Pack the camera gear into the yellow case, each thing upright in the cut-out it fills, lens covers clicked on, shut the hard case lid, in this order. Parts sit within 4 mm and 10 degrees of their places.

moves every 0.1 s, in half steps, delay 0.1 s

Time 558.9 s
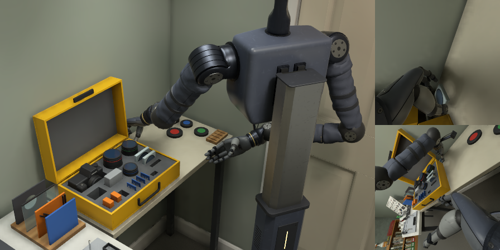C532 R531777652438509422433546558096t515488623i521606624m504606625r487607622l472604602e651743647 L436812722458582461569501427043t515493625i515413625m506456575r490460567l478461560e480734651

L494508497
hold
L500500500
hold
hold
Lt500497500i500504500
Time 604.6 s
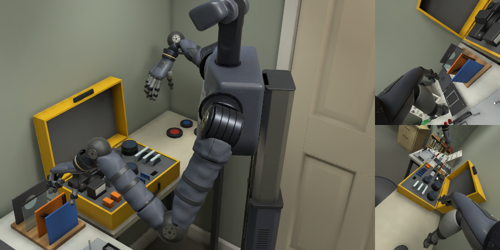C532 R476749723500600500438500421096t515488623i521606624m504606625r487607622l472604602e552737720 L403752566473591470576501435087t515503625i524400626m506402626r490460566l479461560e486754530

L502454571500536497500
L504458575500538497500t500503499
L504462578501538499500
L504464581501538499500
L502466585501536499500e449464517
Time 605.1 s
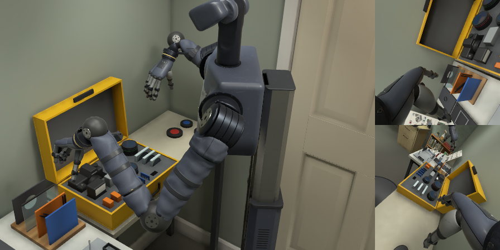C532 R476749723500600500438500421096t515488623i521606624m504606625r487607622l472604602e552737720 L404741586466592480549500413096t515512623i523399626m506394626r490460566l479461560e473748537

L504468586500536497500e442452501
L504470586500538497500e443448503
L502470588503538497500e445446512
L501470592503538497500e445440515
L502470593501538499500e443432514
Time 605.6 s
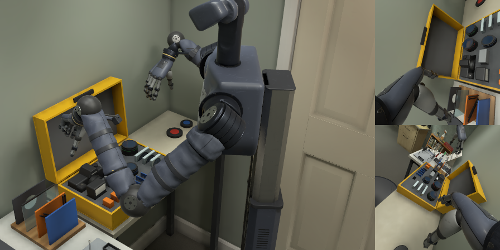C532 R476749723500600500438500421096t515488623i521606624m504606625r487607622l472604602e552736720 L404733610463593492516499401096t515512623i523399626m506394626r490460566l479461560e458733540

L504472595501536499500e445424518
L502474596503536497500e455434537
L501472598503538497500
L502474599501538499500
L502474602501538499500
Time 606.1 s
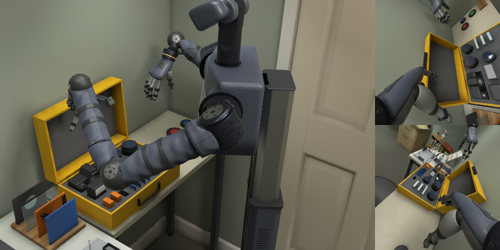C532 R476749723500600500438500421096t515488623i521606624m504606625r487607622l472604602e552736720 L405726633464593504485499401096t515512623i523399626m506394626r490460566l479461560e448719548

L502476602501538499500e478432575
L504476600501538499500e477410568
L501476595501534499500e487406572
L501480581501528499500e498418572
L501486564501522499500e507434561
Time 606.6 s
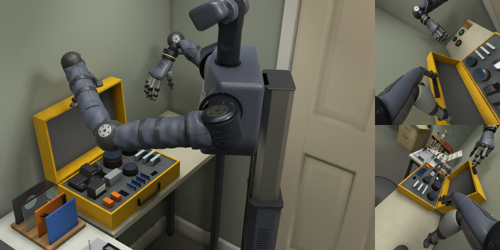C532 R476749723500600500438500421096t515488623i521606624m504606625r487607622l472604602e552736720 L406719663470594517450499414096t515512623i523399626m506393626r490460566l479461560e443695573

L500492542501514499500e510458547
L500494523501508499500e507476533
L499496510501506501500e506488511
L500498503e500492503
Le497492500
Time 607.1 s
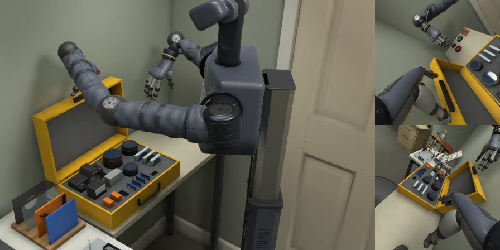C532 R476749723500600500438500421096t515488623i521606624m504606625r487607622l472604602e552737720 L406717672472594520441500419096t515512623i523399626m506394626r490460566l479461560e445688581

hold
hold
hold
L497506503
L494512506
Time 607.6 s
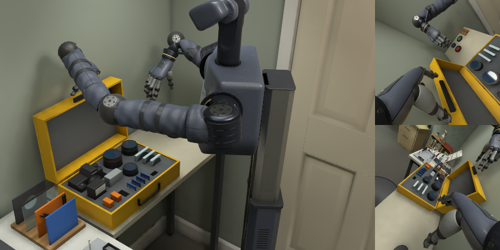C532 R476749723500600500438500421096t515488623i521606624m504606625r487607622l472604602e552736720 L406717672472594520441500419096t515512623i523399626m506394626r490460566l479461560e445688581

L496514507e501494510
L496516504e500496506
L494520503e500498506
L494522503e503504506
L494518503e503500506
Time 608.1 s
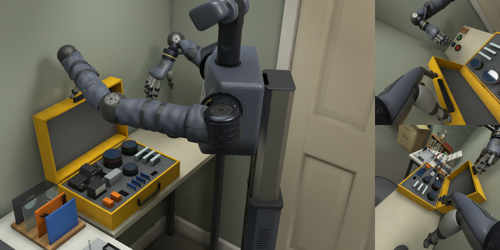C532 R476749723500600500438500421096t515488623i521606624m504606625r487607622l472604602e552737720 L405721674472594520441500419096t515512623i523399626m506394626r490460566l479461560e445687583

L496514501e501498501
L497508503e501494501
Li501495498e500494503
Li501494498
L499502499
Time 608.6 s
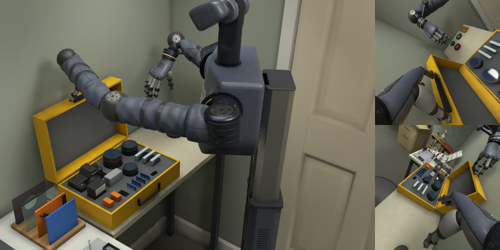C532 R476749723500600500438500421096t515488623i521606624m504606625r487607622l472604602e552737720 L404725674472594520441500419096t515513623i524398625m506394626r490460566l479461560e446686584

hold
Li499500500
Lt500491502i499505502m500504500
Li500506502m500505500
Lt500496501
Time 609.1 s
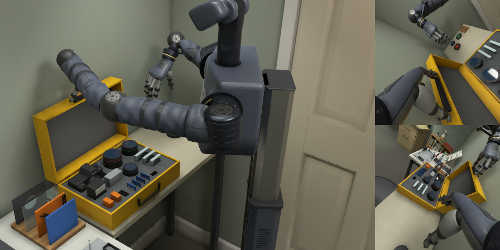C532 R476749723500600500438500421096t515488623i521606624m504606625r487607622l472604602e552736720 L404725674472594520441500419096t515509624i524396625m506397626r490460566l479461560e445686583

L503498500i500501500m500504500e497492497
Lm500504500e497490497
L503498500t500496501i500501500m500499499
L504498499t500489502i500504501m500501500r500499499l500500499e497488491
L514498492501498501500t500483503i500507502m500504500r500500497l500500497e487486467
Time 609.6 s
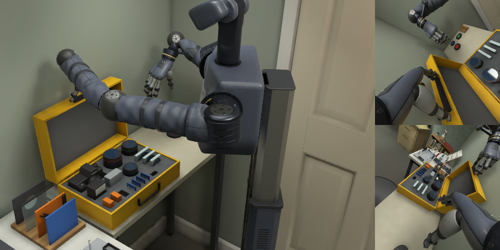C532 R476749723500600500438500421096t515488623i521606624m504606625r487607622l472604602e552736720 L404725674472594520441500419096t515510623i524397625m506400625r490460566l479461560e445685583

L526496483503500503500t501480503i499509502m500508500
L543498472506500506500t502481503r500500497l501500497
L558500462507500510500t502480502i499510502r500500497l501499498
L574506449508500511500i499510502r500500497l501499498
L584512442510500513500t503482502m501502500r500500497l500500498
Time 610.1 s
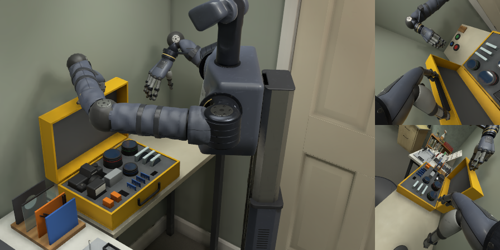C532 R475749723500600500438500421096t515488623i521606624m504606625r487607622l472604602e552737720 L415725665465590525442500419090t514506624i525399625m505404625r491460561l479460555e439684561

L589520440511502514500t502484503i499508502m501502501r500500497l500500498
L594530441513502516500t502487502i498503501m502501501l500500498
L594540441513500516500t502489502r499499498l500499498
L592550443510500516500t502486502i498502500m502502500
L587560445510502516500t502484502i499504500m501504500r500499498l500499499e519554431
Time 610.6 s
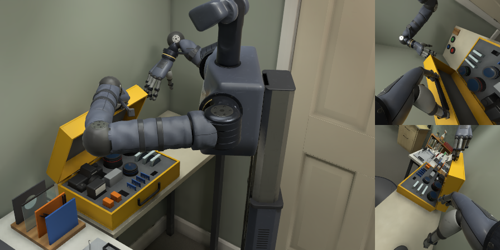C532 R476749723500600500438500421096t515488623i521606624m504606625r487607622l472604602e552737720 L437733648452581534442500419086t514505625i525403627m505404626r490459558l479459552e441687535

L582566450513502516500t501483502r500499499l500499499
L577574452513500516500t501484502i499503501m501502500r500499499
L572580457513500516500t501486502i499501501r500499499
L567586462513502516500t501488502i499500500m501500500r500499499
L560590466513502516500r500498499
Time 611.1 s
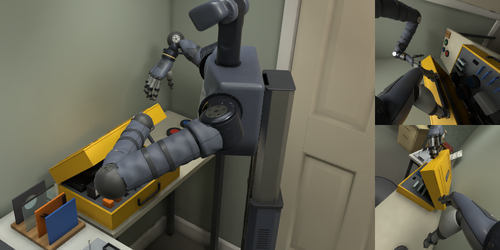C532 R476749723500600500438500421096t515488623i521606624m504606625r487607622l472604602e552736720 L456752634441569543441500419085t515505624i525405627m505405625r490458556l478458551e453713518

L551590472511500517500
L544586479510500516500t500488502
L533574485510502513500
L524560490508502511500
L517546497506500509500i498499500m502499500
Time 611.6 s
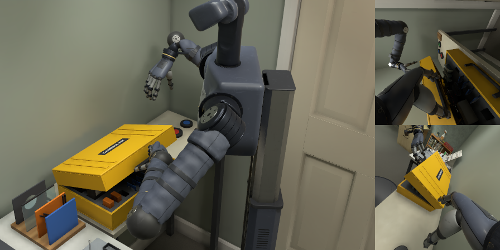C532 R476749723500600500438500421096t515488623i521606624m504606625r487607622l472604602e552736720 L465772628433557549441500419085t516505625i525405627m505405625r490457556l478458551e474733508

L514532500504500504500
L510520501503502503500
L507512504
L506506506501502501500t499487502i498500500m502500501
hold
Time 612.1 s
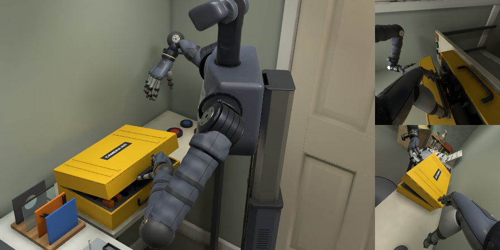C532 R476749723500600500438500421096t515488623i521606624m504606625r487607622l472604602e552736720 L467778627432554550441500419085t516505625i526405627m504405625r490457556l478458551e480737506

Lm502500500
Lt499486502i498501500m502501500
Lt499485502
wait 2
Ri499500500m500496500
Ri498500500m500476497r500484501l500495502
Ri496500500m501450480r500456492l502471507
Ri495500500m502446456r502438465l506442491
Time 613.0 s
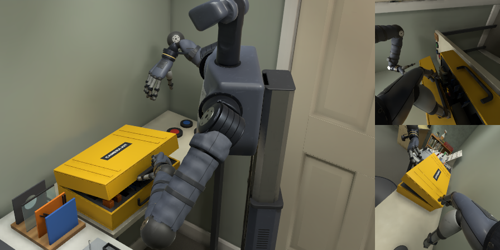C532 R476749723500600500438500421095t515488623i520606624m504590624r487596623l472600604e552736720 L467778627432554550441500419085t516505625i526405627m504405626r490457556l478458551e480737506

Rm502467457r503453448l507442463
Rm501488474l505468455
Rr501497481
Rm500499495l500501488
Rt500502501i500498501r500501496l500501495
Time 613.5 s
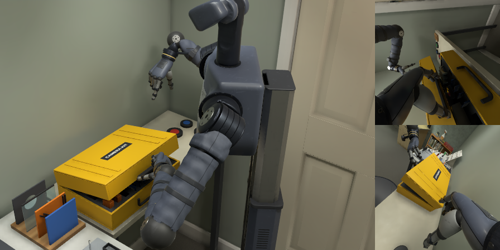C532 R476749723500600500438500421071t515488623i515604624m506544578r490539571l479538565e552736720 L467778627432554550441500419085t516505625i526405627m504405626r490457556l478458551e480737506

R489504494t500510501i500489501r500501496e501492507
R472510483t500512501i500488501e501480518
R451520467t500513501i500488500e484482524
R430526454i500490500 Lt499486501
R418528449501500499500i500489500
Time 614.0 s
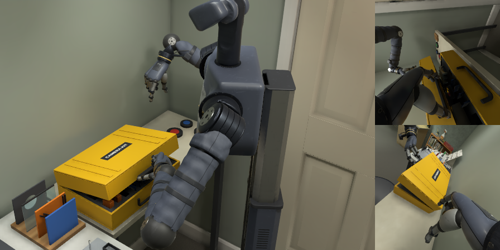C532 R468752718501600500438501421049t515502627i515589626m506544574r490540566l478539560e548733725 L467778627432553550441500419085t516505625i526405627m504405626r490457556l478458551e480737506

R417528447t500503498i500489500
R417530447501498501500t500508499i500496499 L504496507t499488502i497499500m502500500
R418530449t500510500i500495500 Lt499490502m502499500
R417528447500498500500t500511500 Lt499492501i498498499m502498500
R417528447t500504500i500493500l501500499e415518488 Lt499491501
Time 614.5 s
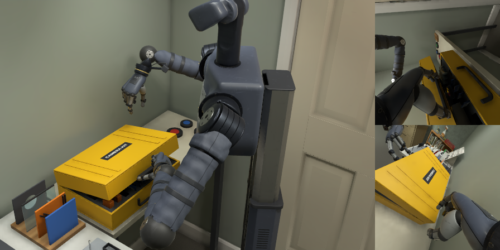C532 R445760703502600501439503421034t515512624i515577625m506544574r490540566l478539560e529733729 L467778627432554550441500419085t516506625i526405627m504405625r490457556l478458551e479737506

R417528447501500501500t500499500i500499500e414526475 Lt499489502i498499500
R417528444501500501500t500501500i500499500e413528466 Lt499491502i498498500
R417528444t501512498i501491498m500500498r500500498l500500499e413526460 Lt499492501m502497500r499500501
R418528446500498500500t500501500i499500500m500499500r499500500l500499500e415522454 Lt499491501m502498500
R428524453t499501500i499503500m500500501r500500501l500500501 Lt499488502i497500500m502500500
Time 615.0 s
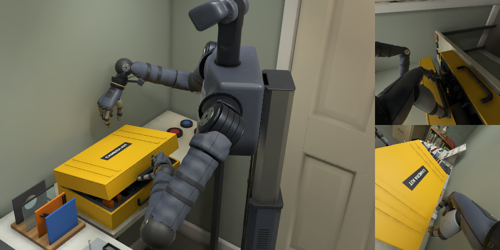C532 R423768689504600503440504420021t516521624i516569625m506544573r490540565l479539559e506739720 L467778627432554550441500419086t517506624i526405627m505405625r490457556l478458551e480737506

R441518463t499497501i499506501r500500501l500500501
R461514474500500500500 Lt499489502r500500499
R476508484
R487504493 Lt499487501i497501500
R494502497 Lm502501500
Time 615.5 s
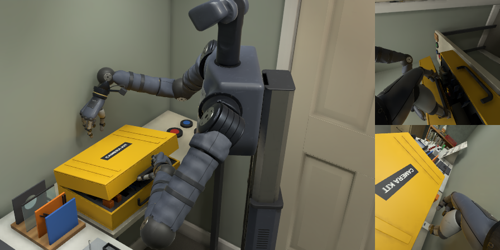C532 R411772681505600503441505420026t515518625i515575626m506544575r490540566l479539560e495741714 L467778627432554550441500419086t517505625i526405627m505405625r490457556l478458551e480737506

hold
Lt499488502i498500500m502500500
R501498501 Lt499490502i498499500m502499501
Lt499491502i498498500
Lm502498500
Lt499488502i497500500m502499500
Lt499484502i497502500m502502500
R501500504 Lt499482502i497503500
Lt499483502
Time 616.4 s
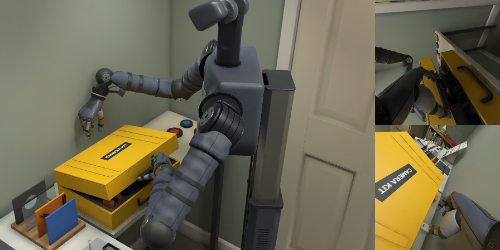C532 R410772680505600503441505420026t515518625i515575626m506544575r490540566l479539560e495741714 L467778627432554550441500419085t517505625i526405627m505405626r490457556l478458551e480737506

R503500503
hold
Lt499485502i497501500m502501500
R500504503
R499514504501500501500 Lt499486502i497500500
R499530504
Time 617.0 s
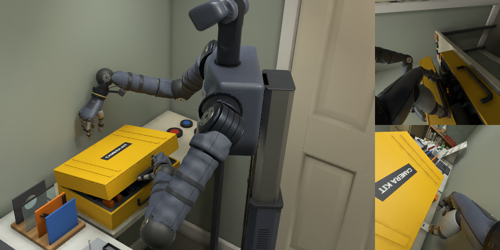C532 R410773681504600503441505420026t515518625i515575626m506544575r490540566l479539560e496741714 L467778627432554550441500419085t517505625i526405627m505405626r490457556l478458551e480737506

R499548504
R499562504
R497568506
R494568506
R496568504
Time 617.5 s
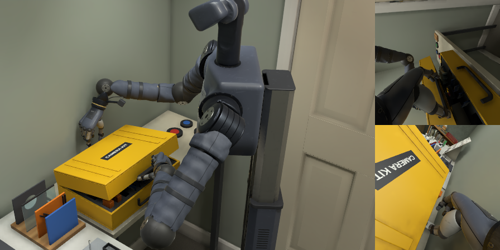C532 R409786681504600504441505420026t515518625i515575626m506544575r490540566l479539560e497743711 L467778627432554550441500419085t517505625i526405627m505405626r490457556l478458551e480737506

R500568503
R500566503
R500560503
R501552501
R504544501
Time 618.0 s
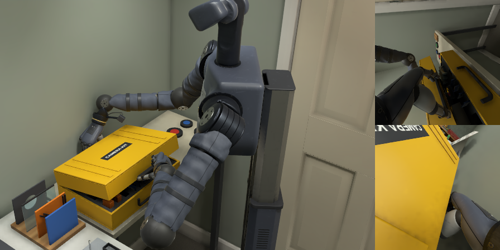C532 R408805682504600504441505420026t515518625i515575626m506544575r490540566l479539560e496747705 L467778627432554550441500419085t517505625i526405627m505405626r490457556l478458551e480737506

R503534500
R501524501
R501516501
R501510501
R501506501
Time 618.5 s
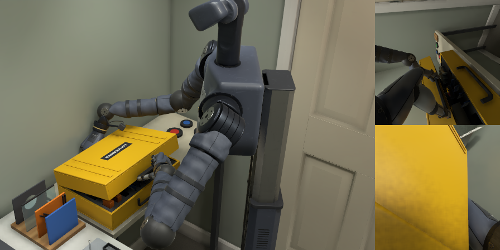C532 R409812682504600504441505420026t515518625i515575626m506544575r490540566l479539560e496748703 L467778627432554550441500419085t517505625i526405627m505405626r490457556l478458551e480737506

R500502500
hold
R501502501
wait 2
Rt500509500i500493500
R501500501499498499500t500514500i500487500
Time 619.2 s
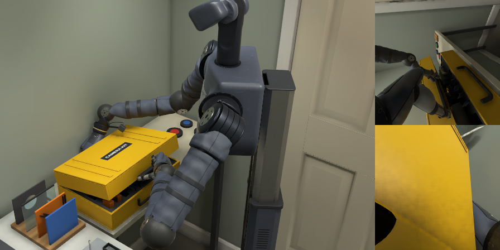C532 R409813682504600503441505420024t515520625i515574626m506544575r490540566l479539560e496748703 L467778627432554550441500419085t517505625i526405627m505405626r490457556l478458551e480737506

Rt500514500i500487500
Rt500509500i501489500
Rt501511496i502488496m500500498r500500499l500500499
R503500503t502523491i504477491m500500497r500500497l500500497
R501498504t503531487i505470487m500500497l501500497
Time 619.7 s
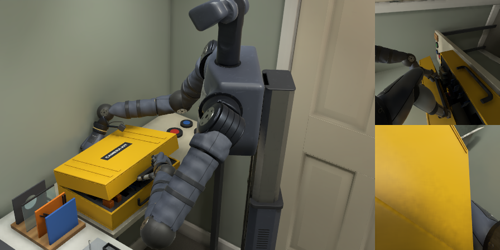C532 R409813682504600503442505419014t515526625i515566626m506544574r490540565l479539559e495748703 L467778627432554550441500419085t517505625i526405627m505405626r490457556l478458551e480737506

R500490503i505471488m500500497r500500497
R500480503t504533488i504469487m500500497r500500497l501501498
R501470501m500500497l501500498
R501456501t505533487m500500497r500500497l500500498
R501444501m500500497r500500497l500500498
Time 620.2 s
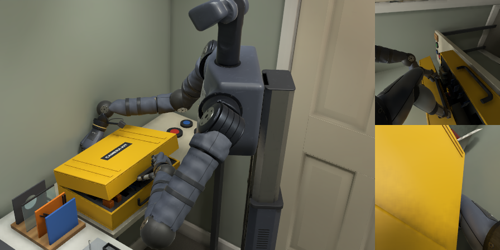C532 R409806682504600503442505419012t514528624i517566626m506544568r490540561l479540555e496747705 L467778627432554550441500419085t517505625i526405627m505405626r490457556l478458551e480737506

R501434501
R501428501m500500497r500501497l500501498
R501428501
R501430501
R499434504t506532487m500501498r499501499l500501499
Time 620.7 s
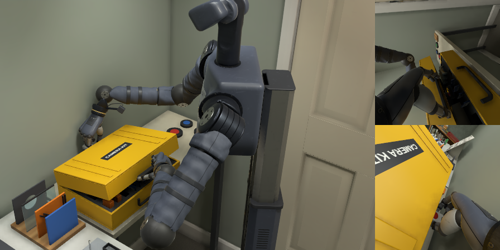C532 R409788682504600503442505419012t514528624i517566626m506544564r490541557l479541552e496744711 L467778627432554550441500419085t517505625i526405627m505405626r490457556l478458551e480737506

R497436503
R504440499
R511444494r500502499
R511442497e496492507
R513440499
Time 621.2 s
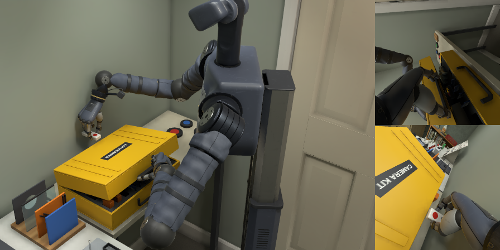C532 R410772681504600503442505419013t515528624i517566626m506545563r490543556l478542551e495740714 L467778627432554550441500419085t517505625i526405627m505405626r490457556l478458551e480737506

R525440494
R540444492
R547454490
R545466492
R534484497
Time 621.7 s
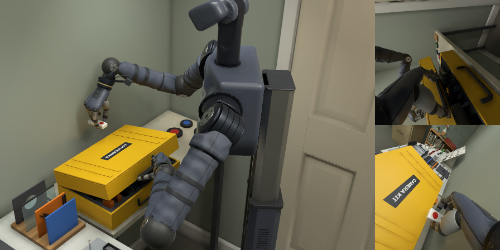C532 R418759679504600503441505419013t515528624i517566626m506545563r490543556l478542551e498738718 L467778627432554550441500419085t517505625i526405627m505405626r490457556l478458551e480737506

R520498500
Rt506532487l500500499
hold
hold
hold
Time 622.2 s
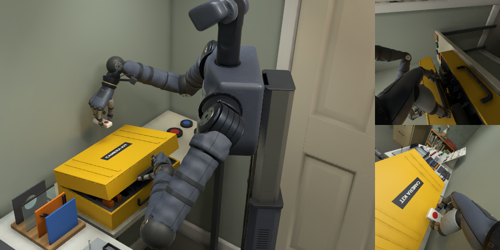C532 R422758678505600503442505419013t518528625i517566626m506545563r490543556l478542551e501738719 L467778627432554550441500419085t517505625i526405627m505405626r490457556l478458551e480737506

R501496501500504500500e497508491
R499494501500512500500e497518480
R496490504500522500500e499528467
R497488514500532500500e503536458
R504492530500542500500e512542452
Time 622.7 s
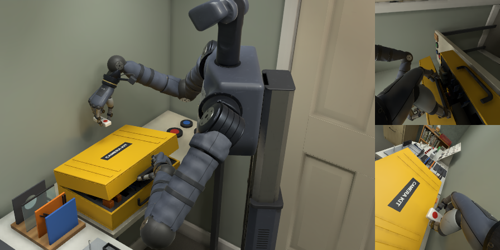C532 R421756679505600502430505429013t518528625i517566626m506545563r490543556l478542551e501744713 L467778627432554550441500419085t517505625i526405627m505405626r490457556l478458551e479737506

R515498547500552500500e524546448
R528506565501560499500e538548445
R545516579501566499500e553546442
R562526591501568501500e567546437
R582534597503568500500t502532487e577542433
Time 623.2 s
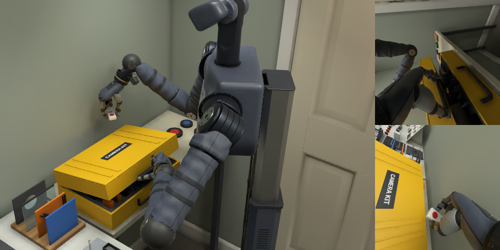C532 R430759697505600499403504477013t518528625i517566626m506545563r490543556l478542551e513756698 L467778627432554550441500419085t517505625i526405627m505405626r490457556l478458551e479737506

R597538595501568499500e581536428
R607538588501566499500e581528425
R610538577501560499500e575520425
R610534566501552499500e568512430
R600528553501544499500e558506437
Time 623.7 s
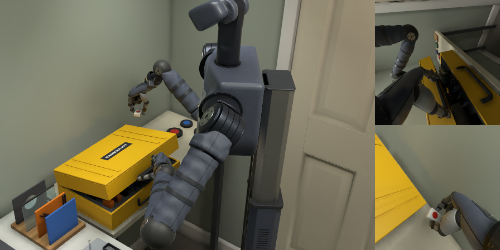C532 R454768717504600496405505530013t518528624i517566626m506545563r490543556l478542551e530763682 L467778627432554550441500419085t517505625i526405627m505405626r490457556l478458551e479737506

R586522541501536499500e546502447
R568516529501528499500e533500459
R547510519501518499500e521498473
R523504511501508499500
hold
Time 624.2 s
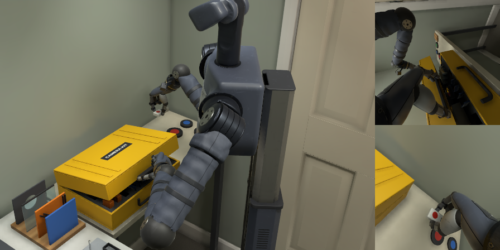C532 R473773725503600495416505554013t518528624i517566626m506545563r490543556l478542551e541763668 L467778627432554550441500419085t517505625i526405627m505405626r490457556l478458551e479737506

hold
hold
R501516501e520496503
R501536501e541492504
R501560501e557486506
R501576501e561482507
